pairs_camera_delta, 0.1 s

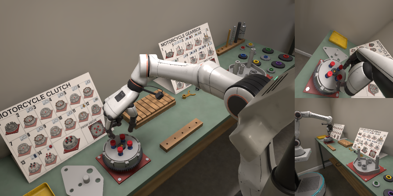R -104 136 1022, 1 78 62, -88 30 -37, 34, tips 22 28 177, 21 105 178, 9 62 105, -14 57 94, -30 56 85. Base. Camera 1727, -1 -78 -63

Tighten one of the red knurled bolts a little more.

position x=-1 y=-2 z=+3 rotation rx=+0.1 ry=-0.9 rz=-0.8 grip=+1 thumb thumb_x=+0 thumb_y=+0 thumb_z=+0 index index_x=+0 index_y=-1 index_z=+0 middle middle_x=+0 middle_y=+0 middle_z=+1 ring ring_x=+0 ring_y=+0 ring_z=+1 little little_x=+0 little_y=+0 little_z=+1 | base forward=+0 left=+0 turn_left=+0.0
